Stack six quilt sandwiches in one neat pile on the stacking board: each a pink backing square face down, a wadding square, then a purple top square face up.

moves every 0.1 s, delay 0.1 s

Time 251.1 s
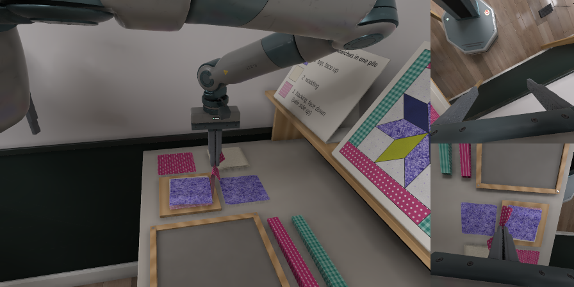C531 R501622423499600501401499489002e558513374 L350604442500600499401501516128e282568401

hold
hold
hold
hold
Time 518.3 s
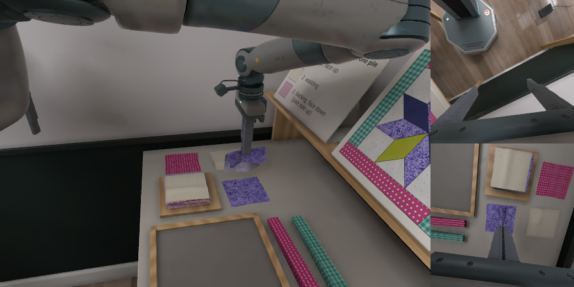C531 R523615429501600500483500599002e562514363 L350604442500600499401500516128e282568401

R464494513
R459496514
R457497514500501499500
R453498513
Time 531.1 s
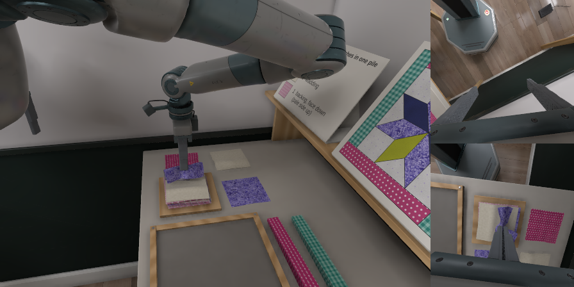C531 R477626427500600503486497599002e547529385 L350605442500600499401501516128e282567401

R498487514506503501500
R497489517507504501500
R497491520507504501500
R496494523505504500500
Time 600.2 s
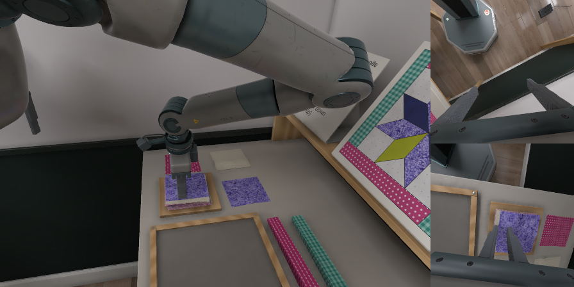C531 R474637408498598518485482597023e551538371 L350605442500600499401501516128e282567401

R490510498
R496509498500500500497
R499506499
R500504499
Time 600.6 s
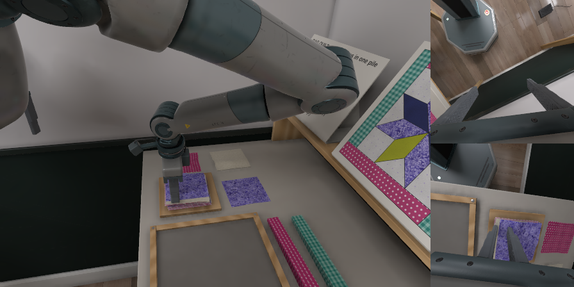C531 R472640408498598517485483597025e549541373 L350604442500600499401501516128e282567401

hold
hold
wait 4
R499500498
R498502498
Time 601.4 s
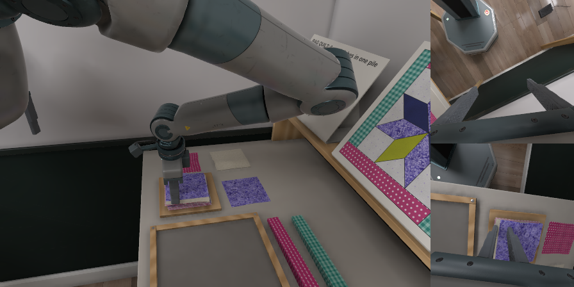C531 R472641408498598517485483597025e549542373 L350605442500600499401501516128e282567401

R498503497
R498503498
R499502498499500500500
R499501499498500500500
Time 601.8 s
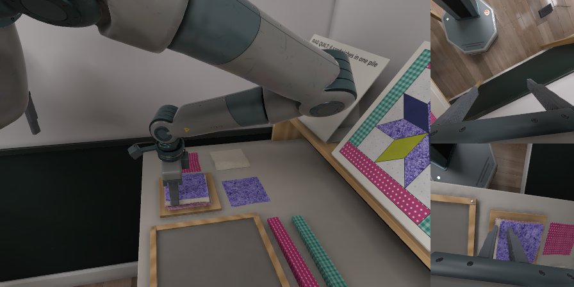C531 R472642407498599517485483597025e548543373 L350605442500600499401501516128e282567401

hold
R500500499499500500503
hold
R500500498501500500493
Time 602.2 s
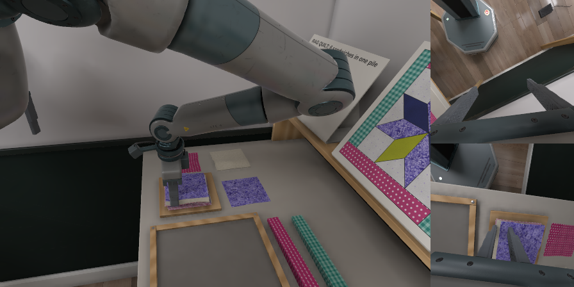C531 R472642407498599516485484598028e548542373 L350605442500600499401501516128e282567401

R501500498502500500500
R500500497503500500500
R500499498503500500500
R500499498503500500496
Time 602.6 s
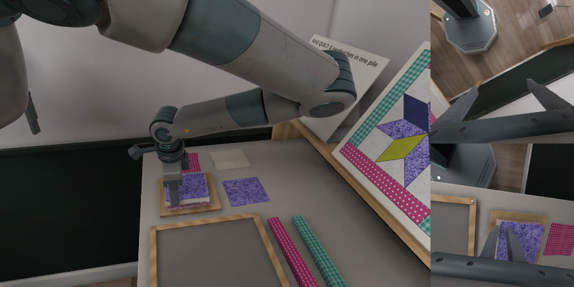C531 R472642407498598518485482597021e549543372 L350605442500600499401501516128e282567401

R500499498504500501500
R500499498504500501497
R500499498504500501500
R500499498503500500500
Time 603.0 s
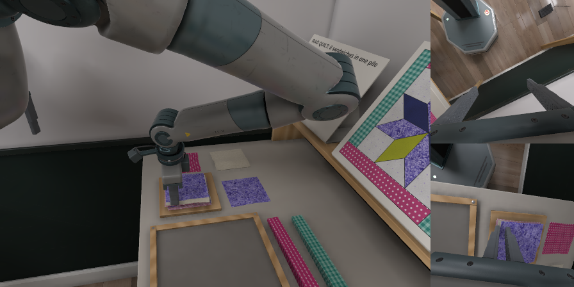C531 R472642406497598522486478596014e549543370 L350605442500600499401501516128e282567401

hold
hold
hold
R500500499500500500505
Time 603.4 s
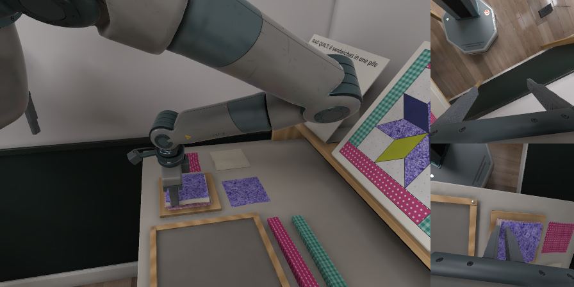C531 R472642406497597523486477596014e550544369 L350605442500600499401501516128e282567401

hold
R500499499500500500497
hold
hold
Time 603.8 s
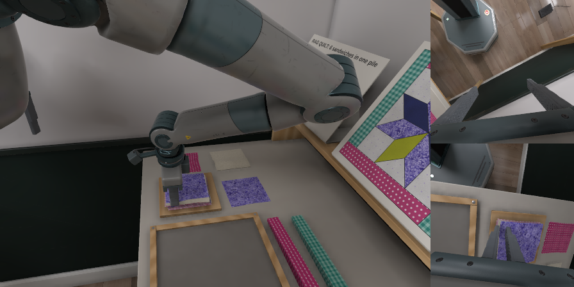C531 R472642406497597523486477596016e550544369 L350605442500600499401501516128e282567401

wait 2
R499497499
R499495499501500500504
R499490498
R500486499500499500511
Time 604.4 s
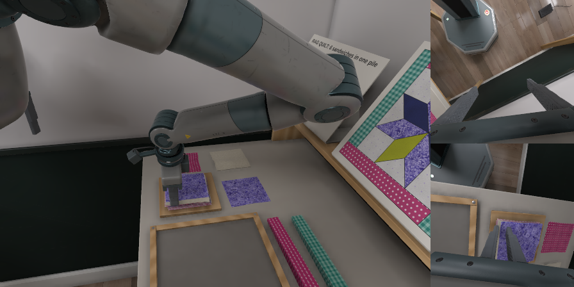C531 R472641406497597524486476596020e550543369 L350605442500600499401501516128e282567401

R503479504495496499500
R507474512490492498515e503471524
R514471525486488497500
R519470537485484496509
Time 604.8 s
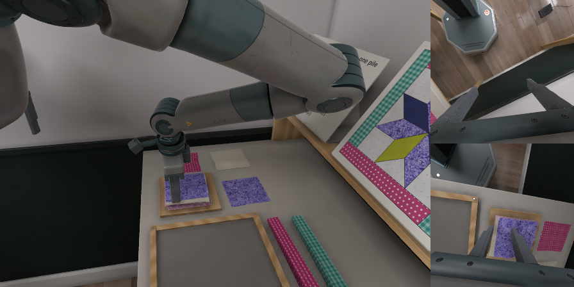C531 R474634409498599516479484596045e551537374 L350604442500600499401500516128e282567401

R519472543486482496500
R514476542489482497500
R508484530493486498500
hold
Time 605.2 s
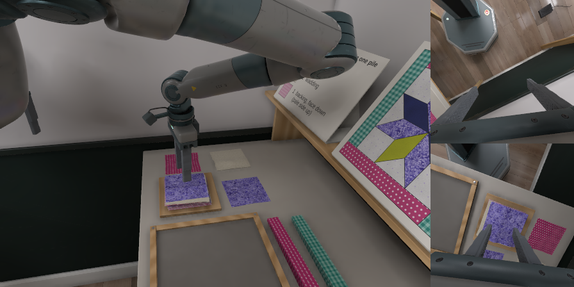C531 R479627422500600503461497592054e549526384 L350605442500600499401501516128e282567401

hold
R501498501
hold
hold
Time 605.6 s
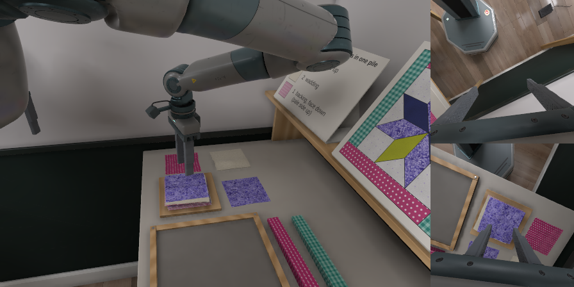C531 R479626423500600502458499591054e548525385 L350604442500600499401501516128e282567401

R500499502500496500503
R499499505500492500497
R498499509500488500500
R498499511500486500500
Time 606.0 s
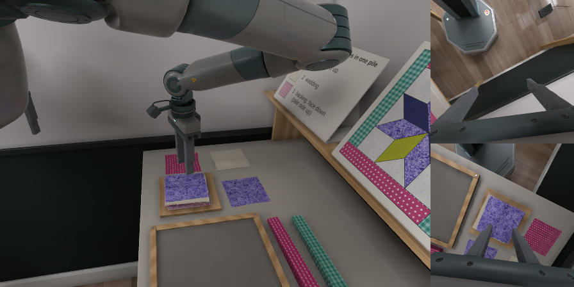C531 R479626425500600502452499588051e548525387 L350605442500600499401501516128e282567401

R498500514499485499500
R499500516499483499496
R499500517500482500500e491493516
R500500518500481500500
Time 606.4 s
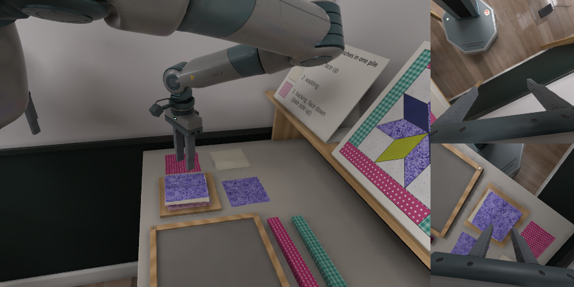C531 R479626430500600501437500578047e546524391 L350605442500600499401501516128e282567401

R499501520500480500500
R499501522500479500497
R500502523500478500507
R500501525500477500500
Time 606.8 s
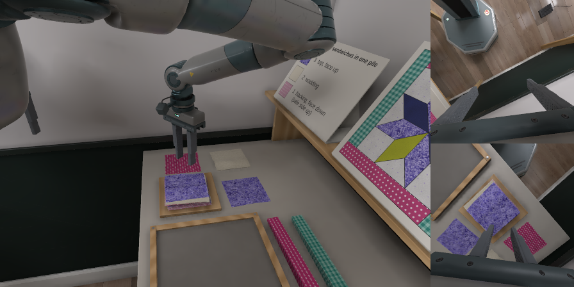C531 R479627437500600500421500562044e543522395 L350605442500600499401501516128e282567401

R500501526500477500500
R500502527500477500500
R500504527500477500500
R501505529501476500500
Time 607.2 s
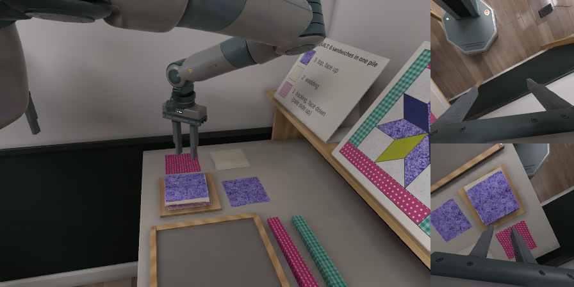C531 R479628445500600500408500540044e539521400 L350605442500600499401501516128e282567401

R501508531501476500500
R502511532501476500500
R501514532500477500500
R501517531500478500500
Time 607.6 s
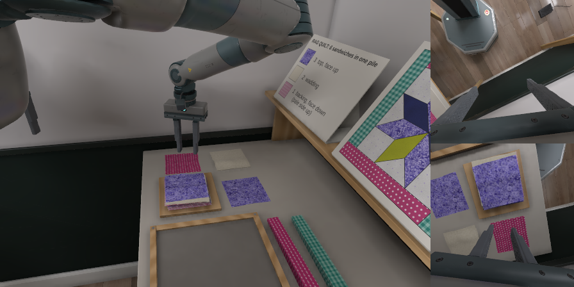C531 R479631455500600500401500515044e534522405 L349605442500600499401501516128e282567401

R501519528501480500500
R501521524501482500500
R501524519501485500500
R501528514501487500500
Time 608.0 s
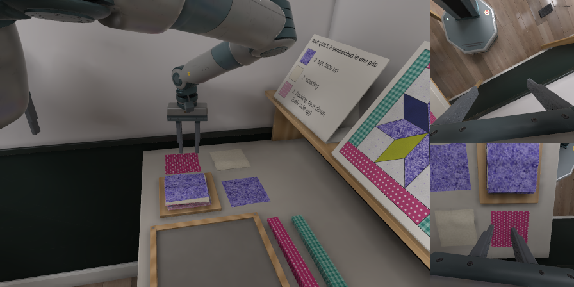C531 R479638464499600500400499494044e527526409 L349605442500600499401501516128e282567401

R501532509501491500500
R500532506
R500525502
R499513501501499499500
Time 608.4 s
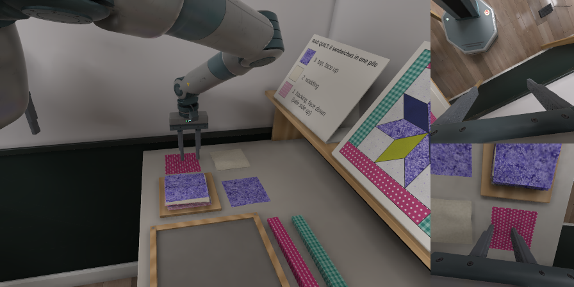C531 R479648466499600500401499487044e522532411 L349605442500600499401501516128e282567401

hold
R500500499
R500499499500500500500
hold
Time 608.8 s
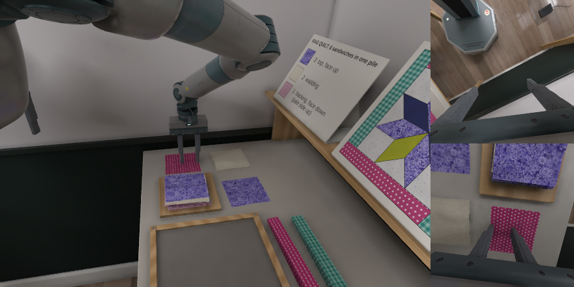C531 R479649466500600500401500486044e522533411 L349605442500600499401501516128e282567401

hold
R500499499500500500496
R501500500
R501500501
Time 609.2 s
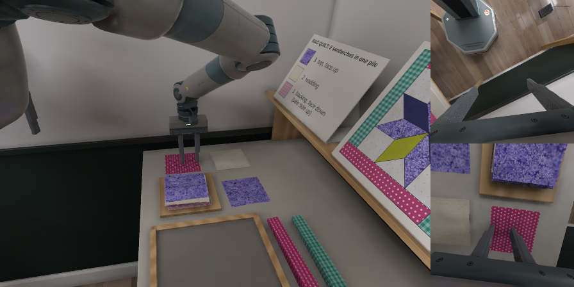C531 R479649467500600500401500486040e522533411 L349605442500600499401501516128e282567401

R502501501
R501500501
R501500501
hold
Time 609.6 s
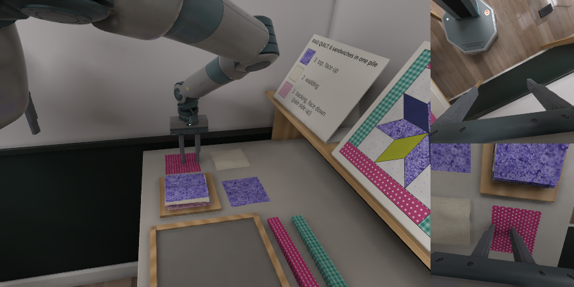C531 R480650467500600500401500486040e521533411 L349605442500600499401501516128e282567401

R501500500
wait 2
R500500499
hold
R500501499
hold
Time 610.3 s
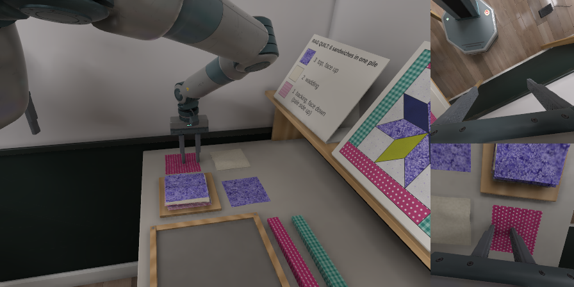C531 R480650467500600500401500486040e521533411 L349605442500600499401501516128e282567401

R500501499
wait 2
R500500500
R500501500
hold
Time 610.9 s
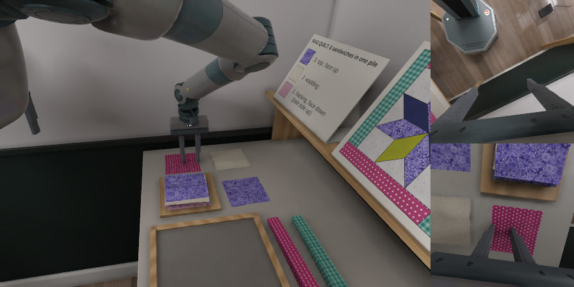C531 R480650468500600500401500486040e521534411 L349605442500600499401501516128e282567401

R500499499
hold
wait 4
R500499499500500500490
R500499499500500500490
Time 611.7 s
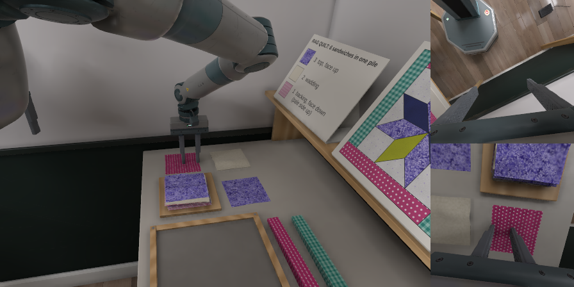C531 R480650468500600500401500486038e521534411 L349605442500600499401501516128e282567401

hold
hold
R500500499500500500490
R500500499500500500490
hold
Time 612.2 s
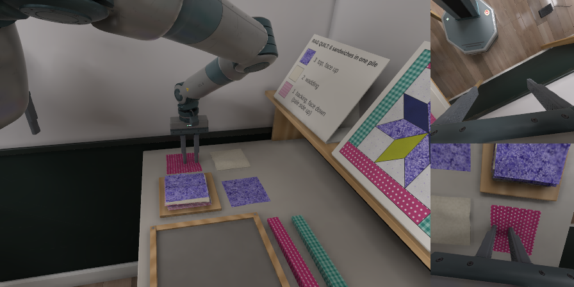C531 R480650468500600500401500486020e521534411 L349605442500600499401501516128e282567401

R500499499500500500504
R500499499500500500492
R500499499500500500490
hold
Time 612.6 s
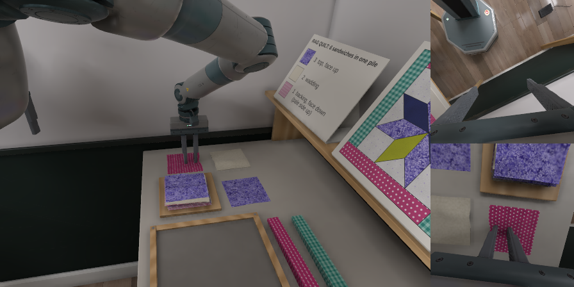C531 R480650468500600500401500486013e521534411 L349605442500600499401501516128e282567401

hold
R500500499500500500493
hold
hold
R501499498501500500503
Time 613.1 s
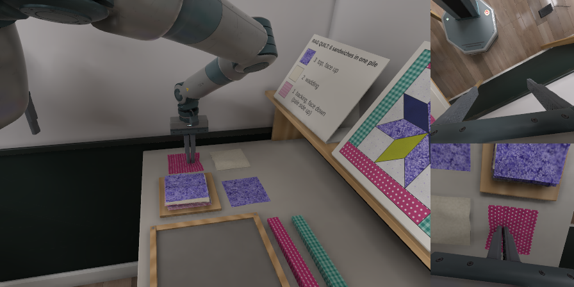C531 R480650468500600500401500486005e520534411 L349605442500600499401501516128e282567401

R501499499501500500505
hold
R500500499
R500499499500500500495
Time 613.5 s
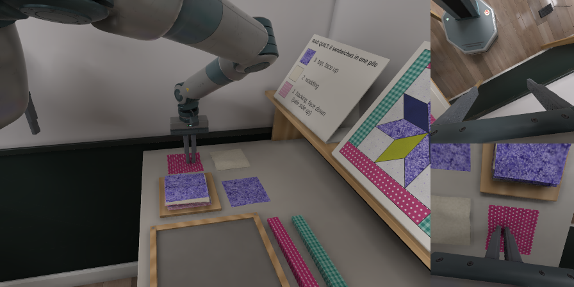C531 R480650468500600501401500486009e521534411 L349605442500600499401501516128e282567401

R500500499500500500495
hold
hold
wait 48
R500499499500500500506
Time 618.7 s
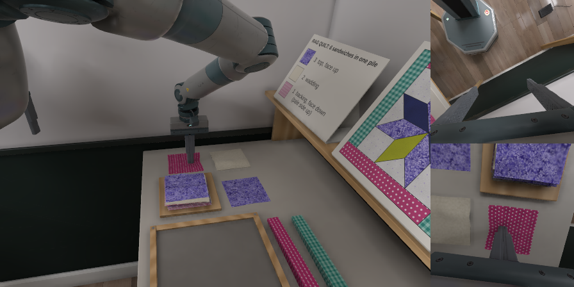C531 R480650468500600501401500486000e521534411 L349605442500600499401501516128e282567401

hold
hold
hold
R500500499500500500506
hold
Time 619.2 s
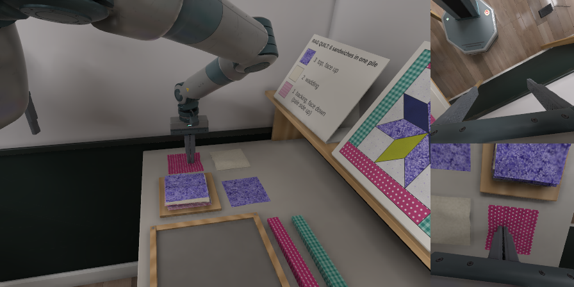C531 R480650468500600500401500486006e521534411 L349605442500600499401501516128e282567401

R500500499500500500504
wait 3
R500499499
R500498499
R500496499500500501505
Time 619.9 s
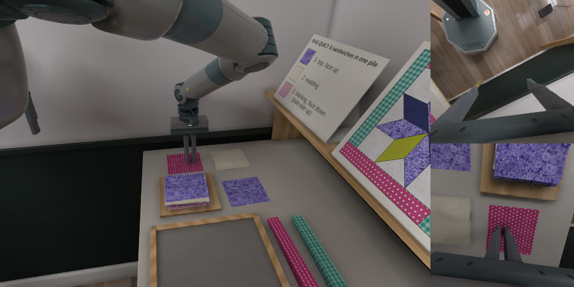C531 R480650468500600500401500486009e521534411 L349605442500600499401501516128e282567401

R500495499500499501500
R501495499501499501516
R503496498
R505497498500499500515
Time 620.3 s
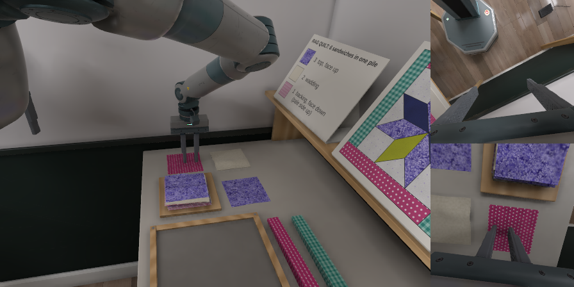C531 R480649468499600501401499485030e522533411 L349605442500600499401501516128e282567401

R505499498500500500500
R504500499
R503501500
hold
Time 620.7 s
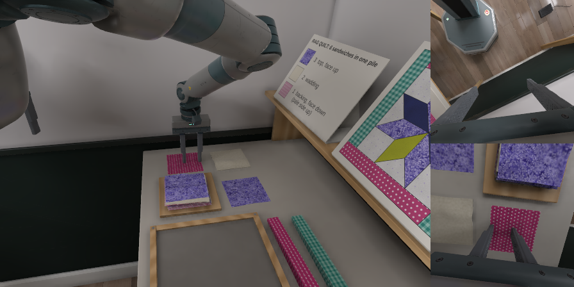C531 R481649467499600501401499485045e522533410 L349605442500600499401501516128e282567401

hold
R500500499
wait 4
R499499499500499500500
R499500499500498500500
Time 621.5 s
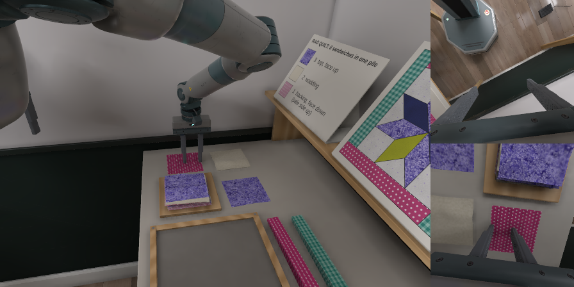C531 R481650468499600501401499485045e522533410 L349605442500600499401501516128e282567401

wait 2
R500500499
hold
R500501499
hold
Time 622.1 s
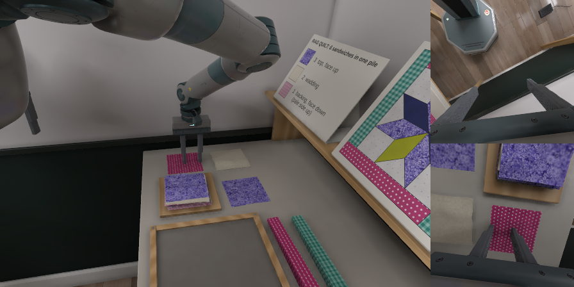C531 R481650468499600500401499483045e522533410 L349605442500600499401501516128e282567401

R499501498
R499501498
hold
R500502499500500500497
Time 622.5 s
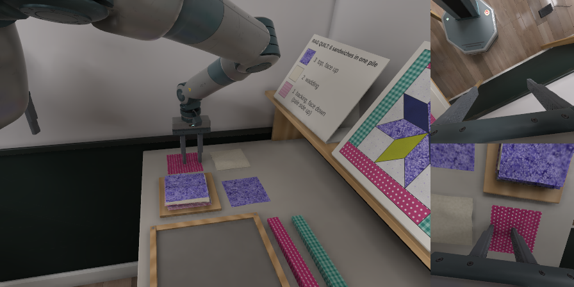C531 R481650468499600501401499483045e522534410 L349605442500600499401501516128e282567401

R500503499500500500509
hold
hold
hold
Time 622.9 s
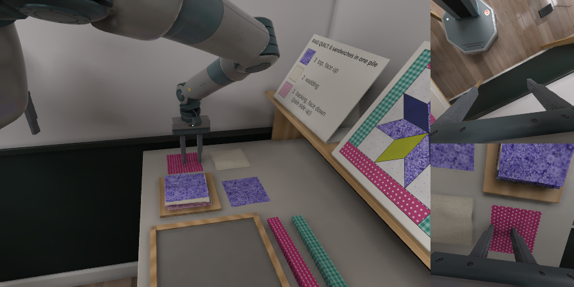C531 R481650468499600501401499484043e521534411 L349605442501600499401501516128e282567401

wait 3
R501503499500500500492
R501503498500500500490
R500503498500500500495
hold
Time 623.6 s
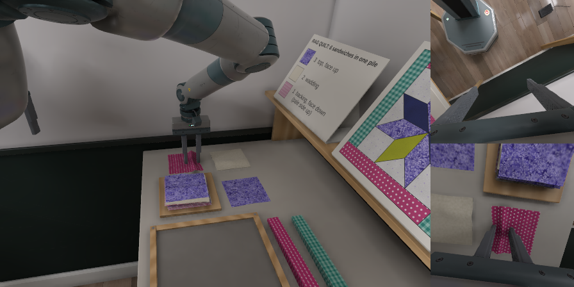C531 R481650468499600501401499484031e521534411 L349605442500600499401501516128e282567401

hold
R500503498500500500493
hold
hold
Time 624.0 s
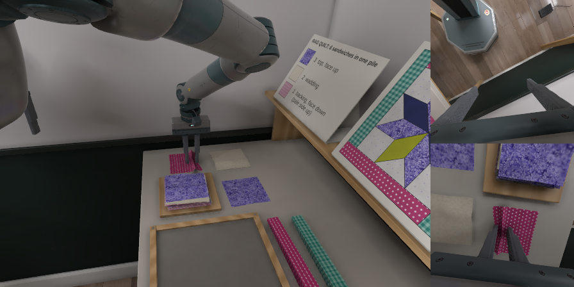C531 R481650468499600501401499484024e521534411 L349605442501600499401501516128e282567401

hold
R501502498500500500495
R501502498500500500490
R501501498
hold
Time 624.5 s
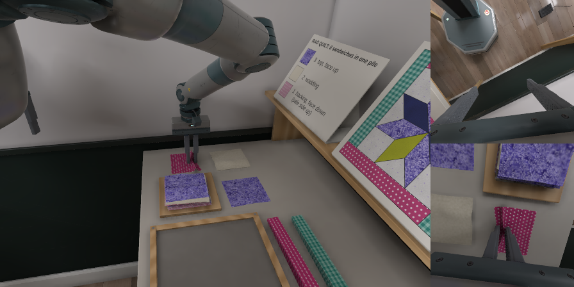C531 R481650468499600501401499484014e521534411 L349605442500600499401501516128e282567401

hold
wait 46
R501501498500500500493
hold
hold
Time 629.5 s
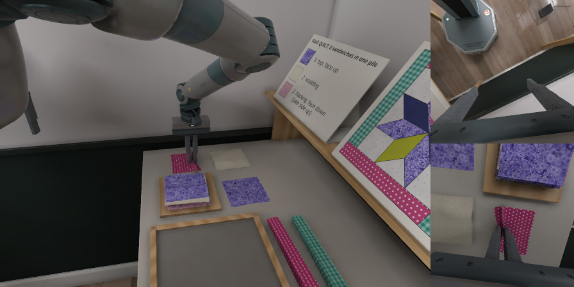C531 R481650468499600501401499484005e522534410 L349605442500600499401501516128e282567401

R500501498500500500503
R500501498500500500495
hold
hold
hold
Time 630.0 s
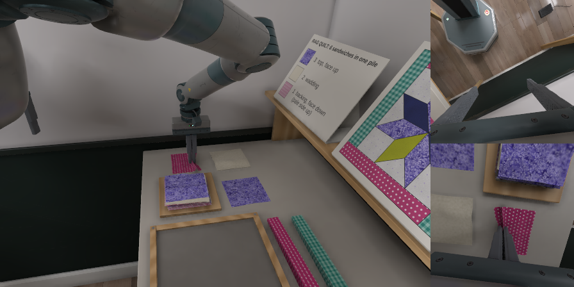C531 R481650468499600501401499484002e522534410 L349605442500600499401501516128e282567401

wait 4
R500492498
R500482498
R500472499
R500466499
R497462498
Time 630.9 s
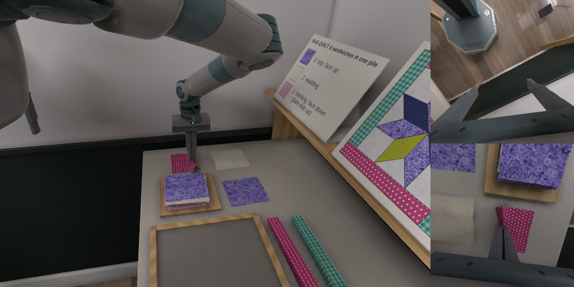C531 R481645468499600501401499484002e524530410 L349605442500600499401501516128e282567401

R494459498
R489456497
R486455496499501500500
R489457493
